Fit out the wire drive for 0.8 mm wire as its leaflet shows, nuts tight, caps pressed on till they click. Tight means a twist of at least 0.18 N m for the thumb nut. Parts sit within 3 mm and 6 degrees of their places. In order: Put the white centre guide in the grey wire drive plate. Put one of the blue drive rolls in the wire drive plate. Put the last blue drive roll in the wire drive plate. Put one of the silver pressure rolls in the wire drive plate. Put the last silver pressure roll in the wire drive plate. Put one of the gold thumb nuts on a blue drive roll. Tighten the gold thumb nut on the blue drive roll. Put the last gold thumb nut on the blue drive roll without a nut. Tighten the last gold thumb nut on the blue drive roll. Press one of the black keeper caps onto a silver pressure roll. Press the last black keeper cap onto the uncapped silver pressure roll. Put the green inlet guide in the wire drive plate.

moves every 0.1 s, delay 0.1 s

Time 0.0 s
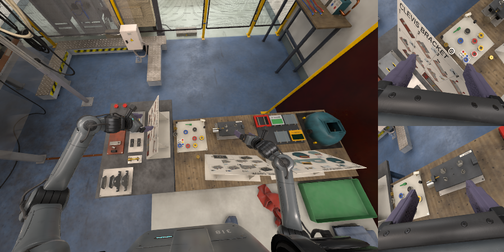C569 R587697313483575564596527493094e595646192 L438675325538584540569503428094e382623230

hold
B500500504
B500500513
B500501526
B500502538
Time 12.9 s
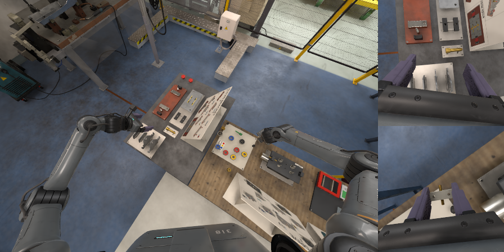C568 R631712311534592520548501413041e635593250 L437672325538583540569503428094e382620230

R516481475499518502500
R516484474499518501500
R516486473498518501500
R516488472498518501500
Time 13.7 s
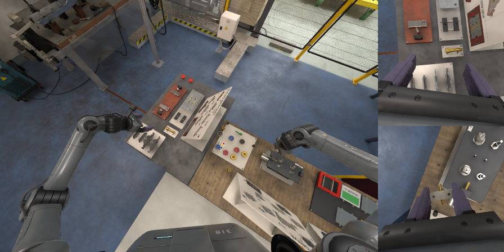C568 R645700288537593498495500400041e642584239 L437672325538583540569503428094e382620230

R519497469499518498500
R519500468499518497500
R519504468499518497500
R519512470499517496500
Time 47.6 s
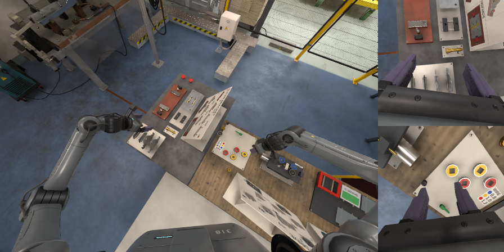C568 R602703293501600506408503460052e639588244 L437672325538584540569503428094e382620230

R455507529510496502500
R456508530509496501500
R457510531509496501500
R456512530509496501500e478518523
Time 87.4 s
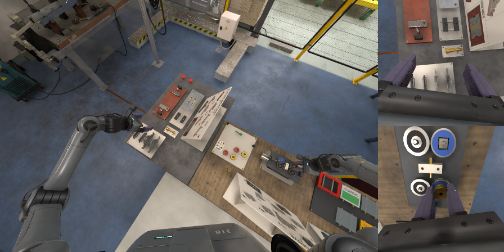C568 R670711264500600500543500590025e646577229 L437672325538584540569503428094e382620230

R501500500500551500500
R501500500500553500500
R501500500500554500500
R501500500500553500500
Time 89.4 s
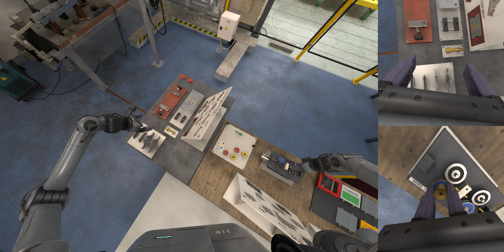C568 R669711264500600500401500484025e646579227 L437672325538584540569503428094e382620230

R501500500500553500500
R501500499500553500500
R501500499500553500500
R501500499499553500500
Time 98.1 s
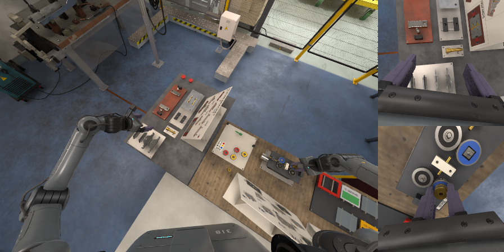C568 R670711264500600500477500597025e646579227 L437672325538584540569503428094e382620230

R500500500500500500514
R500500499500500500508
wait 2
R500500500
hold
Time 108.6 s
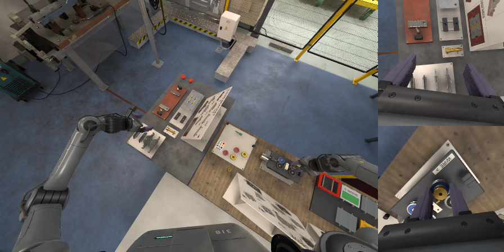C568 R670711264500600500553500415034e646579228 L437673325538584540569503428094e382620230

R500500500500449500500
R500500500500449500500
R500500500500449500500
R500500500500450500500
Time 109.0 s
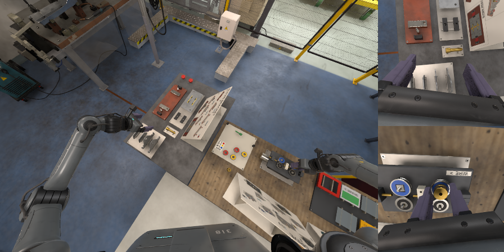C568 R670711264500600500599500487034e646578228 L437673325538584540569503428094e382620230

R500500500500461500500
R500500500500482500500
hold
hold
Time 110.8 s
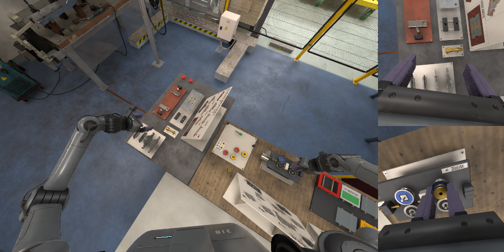C568 R669712264500600500570500429025e646579228 L437672325538584540569503428094e382620230

R501500500500547500500
R502500500500547500500
R502500500500547500500
R502500500500547499500
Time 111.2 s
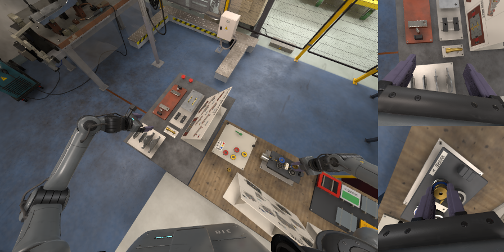C568 R669712264500600500505500400025e646579228 L437672325538584540569503428094e382620230

R502500500500546499500
R502500499500547500500e500498502
R502500499500536500500
R501500499500517499500
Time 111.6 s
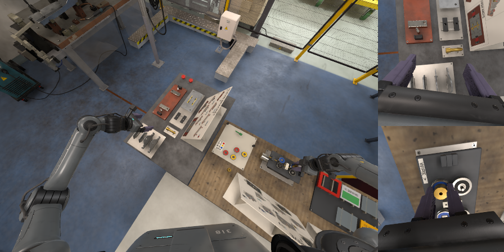C568 R669712264499600500440500420025e646579228 L437673325538584540569503428094e382621230

hold
hold
R501500499500512500500
R501500499500522500500
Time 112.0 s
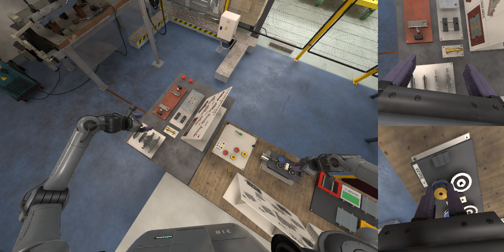C568 R669711264500600500432500427025e646579228 L437672325538584540569503428094e382620230

R501500499500517500500
hold
hold
R500500500500501500515
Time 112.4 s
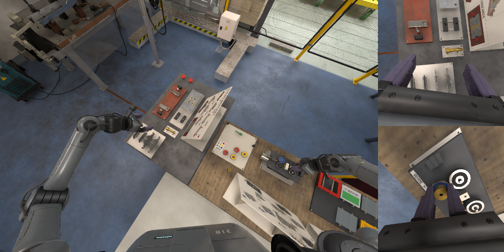C568 R670711264500600500420500441026e646579228 L437672325538584540569503428094e382620230

R500500500500501500509
hold
hold
hold
hold
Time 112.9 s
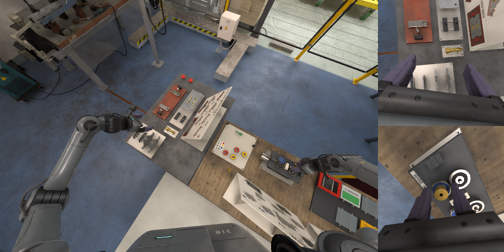C568 R670711263500600500419500441035e646579228 L437672325538584540569503428094e382620230

hold
hold
R500490500499499500500
R498480500499498500504
R493477501499492500500
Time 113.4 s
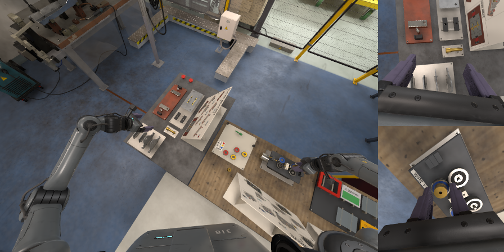C568 R669707264500600500420500440035e647576226 L437672325538583540569503428094e382620230

R484480500498486500500
R477485501498484500500
R474489501498483500500
R473493500498482500500
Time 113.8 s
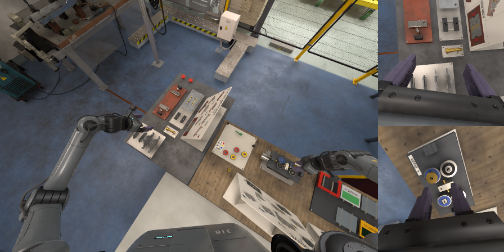C568 R660700264501600497436498423039e648570222 L437672325538584540569503428094e382620230

R473495501498482500500
R473497500497482500500
R474498500497482500500
R475499501497482501500
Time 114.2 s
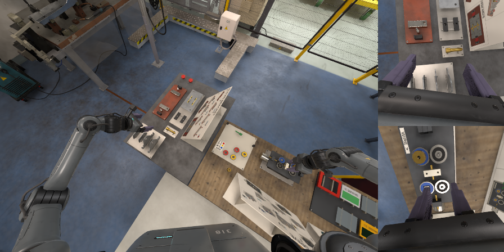C568 R648698264503600494461495408039e648570222 L437672325538584540569503428094e382620230

R476499500497482501500
R477499500498482501500
R477500500498482501500
R477501500497483501500
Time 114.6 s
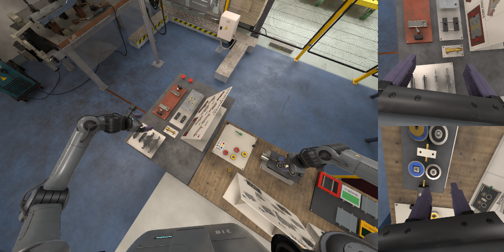C568 R638698264504600491488491401039e648571224 L437672325538584540569503428094e382620230

R477501500497483501500
R478501500497482502500
R478501500497482502500
R478502501497483501500
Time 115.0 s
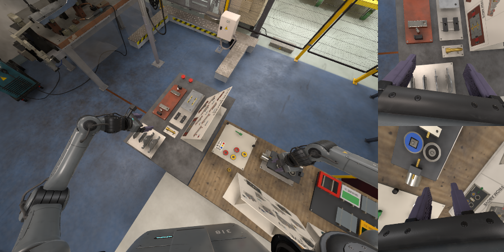C568 R628698264504599487516487402039e647575227 L437672325538584540569503428094e382620230

R478502500497483502500
R478502500497482502500
R479503499497482502500
R478503500497483502500
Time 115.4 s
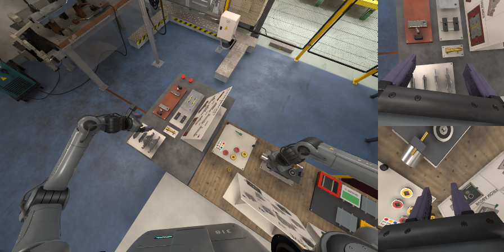C568 R618699264506599484542483411039e645579232 L437672325538584540569503428094e382620230

R478503500496483502500e495508515
R479503500496482503500
R479504500497482503500
R478504499497483503500
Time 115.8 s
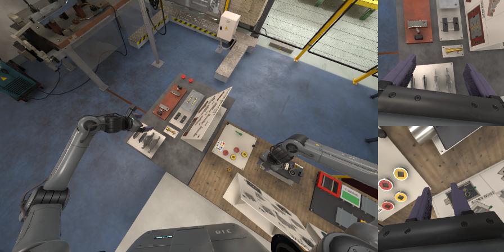C568 R608701264507598481565481427039e643583238 L437672325538584540569503428094e382620230

R478504499497483503500
R479505500497482503500
R479505499496482503500
R478506499496483503500
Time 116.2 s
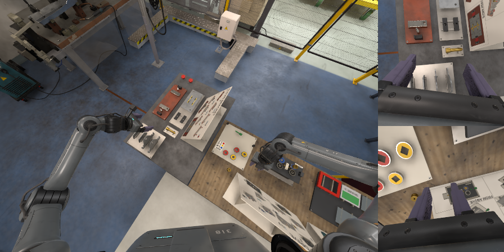C568 R599703263508597478584481449039e639589245 L437672325538584540569503428094e382620230

R478506499497483503500
R477507499497483504500
R477508499496483504500
R477508498496483504500
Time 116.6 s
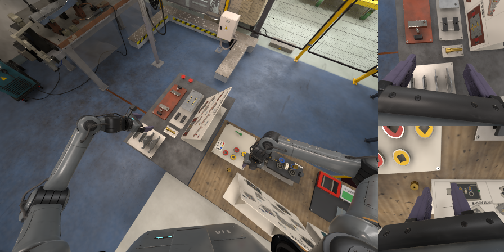C568 R588706263509596474595484474039e633595252 L437672325538584540569503428094e382620230

R477509499496483504500
R478511498496483504500e482512518
R477513498497483504500
R478515497497483505500
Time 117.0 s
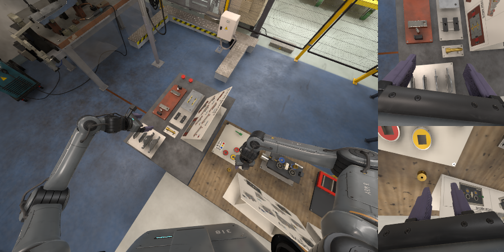C568 R578711262510595472599490501039e625601259 L437672325538584540569503428094e382620230

R479518496496483505500
R482521495496484505500
R486524494496485504500
R494523493498489503500
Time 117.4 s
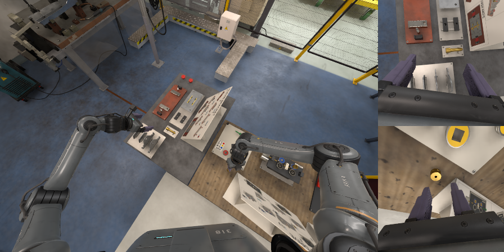C568 R570720260511594468596498526039e616608264 L437672325538584540569503428094e382620230

R498518495499494502500
R501510497
R500503500
hold
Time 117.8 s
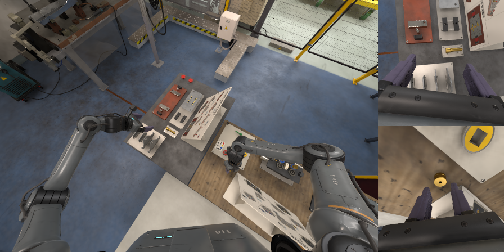C568 R570725259511594467595500531039e614611264 L437672325538584540569503428094e382620230

hold
R500503502
R500507503
R500509500
R501509498
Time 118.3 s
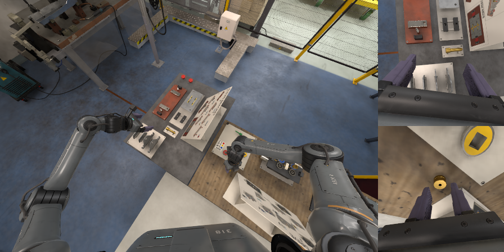C568 R570727260511594468595500531039e613612264 L437672325538584540569503428094e382620230

R501509497
R500509497
R500507498
R501505499
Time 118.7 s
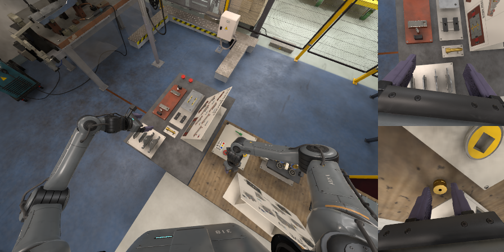C568 R570731258511594467595500531039e612614263 L437672325538584540569503428094e382620230

hold
hold
R499500500500500500461
hold
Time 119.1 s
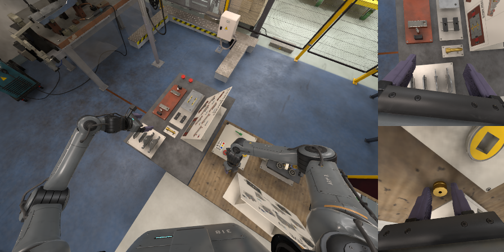C568 R570732258511594468595500531039e611614263 L437672325538584540569503428094e382620230

hold
hold
hold
hold
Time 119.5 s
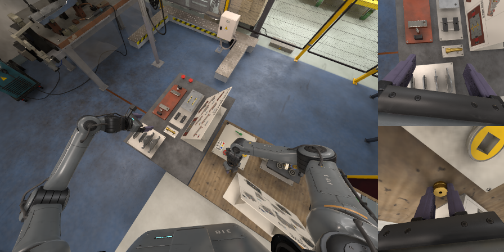C568 R570732258511594468595500531026e611614263 L437672325538584540569503428094e382620230

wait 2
R500490500
R501479500
R502472501500498500500
R504468501500497500500
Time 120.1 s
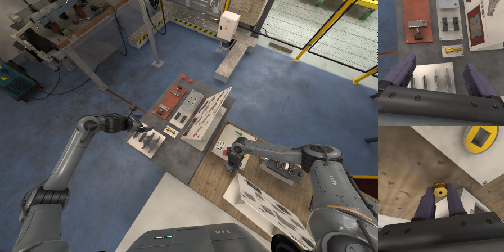C568 R571725258511594468595500532026e615610263 L437672325538583540569503428094e382620230

R513464503501494501500
R525461505501490501500
R536464506500488500500
R542470507500487500500
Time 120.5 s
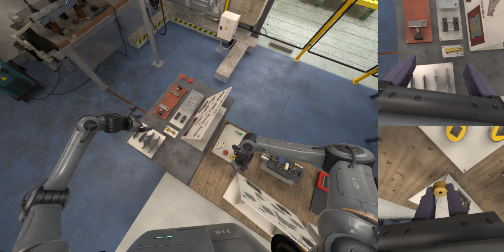C568 R581708260514595471589500545026e626599260 L437672325538583540569503428094e382620230

R545476508501486501500
R548480509501486501500e523472480
R550484509500485500500
R550486510500485500500
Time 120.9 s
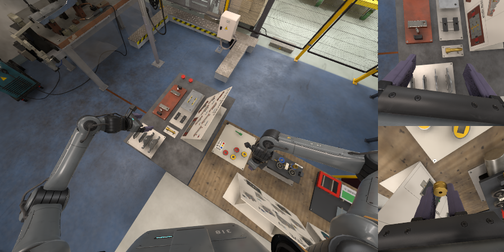C568 R599700264518595475579500561026e634589253 L437672325538583540569503428094e382620230

R550489509500485499500
R552491509501485499500
R552494510501485499500
R552497510500485499500
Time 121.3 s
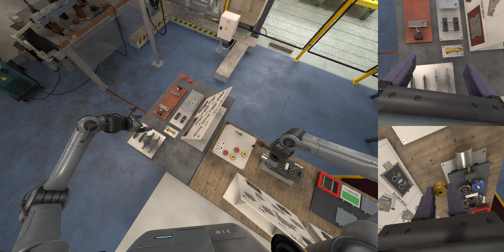C568 R625695268525595482560499580026e643579240 L437673325538583540569503428094e382620230

R551500510499486499500
R551504509499487499500
R548512508500488499500
R541519507500489499500
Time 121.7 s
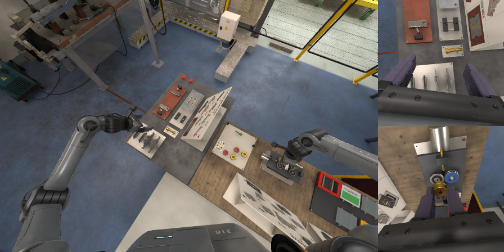C568 R648697272529595486543500590026e645577235 L437673325538583540569503428094e382620230

R524522505500493499500
R508521502500496499500
R501513500
hold
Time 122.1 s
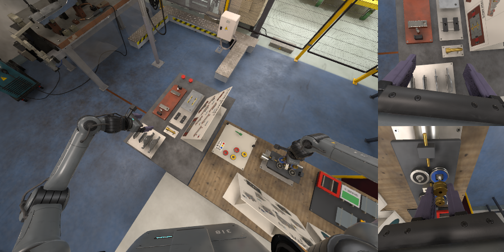C568 R654706273532594488536500593026e643581238 L437673325538584540569503428094e382620230

hold
hold
R500503500
R501506500
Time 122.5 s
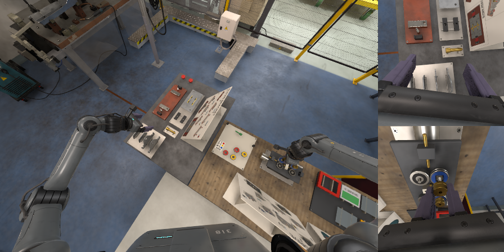C568 R654706274532594488536500593026e643581238 L437673325538584540569503428094e382620230

R500507499
R500507500
R500507500
R500507500
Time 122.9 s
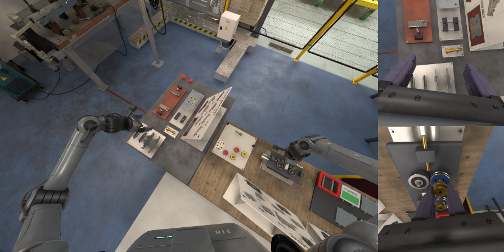C568 R654709274531594488536500593026e642583239 L437673325538584540569503428094e382620230

R501505500
hold
hold
R501501499500507500500
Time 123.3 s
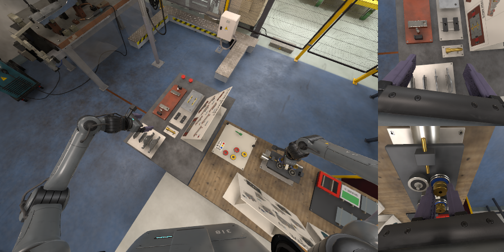C568 R654710274531594488536500593025e642584240 L437673325538584540569503428094e382620230

R501501499500512500515e497501508
R501501499500509500508
hold
hold
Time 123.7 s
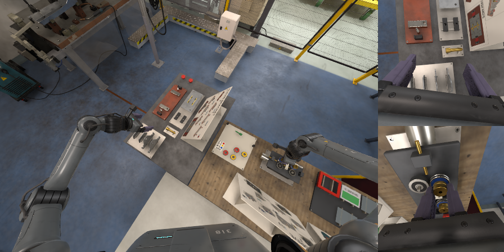C568 R654710273530594484547500588031e641584242 L437673325538584540569503428094e382620230

hold
hold
R499500500
R498500500503500505500
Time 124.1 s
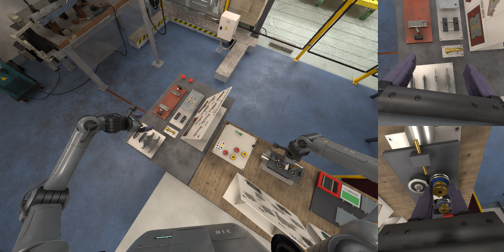C568 R654710273530594484547500588033e641584242 L437672325538584540569503428094e382620230

R498501501506500511500
R499501501507500513500
R498501502507500513500
R497501502507500514500
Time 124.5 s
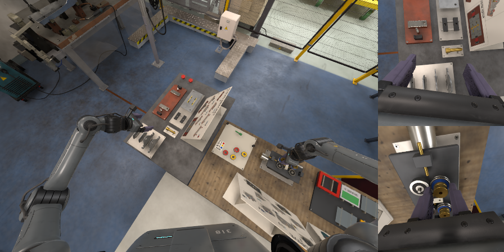C568 R653711274512599494547500588033e644581235 L437672325538583540569503428094e382620230

R498500501507500513500
R499500500505500507500
hold
R499500500500500501500
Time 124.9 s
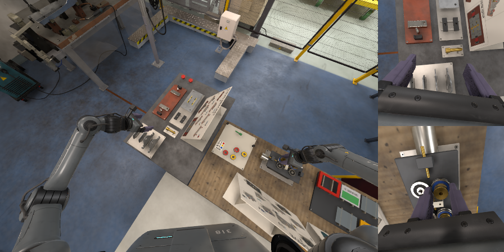C568 R653711274500600501547499588033e645579232 L437672325538584540569503428094e382620230

hold
hold
R500500500500500500466
hold
hold
